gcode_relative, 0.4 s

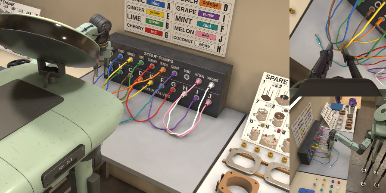R 721 299 189, 18 15 -97, 63 -78 0, 28. Base. Camera -378 -583 923, 73 43 -52, 53 -85 4

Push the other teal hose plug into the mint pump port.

G91 G1 X-43.6 Y78.8 Z-37.2 A-0.2 B0.2 C10.4 S27.8
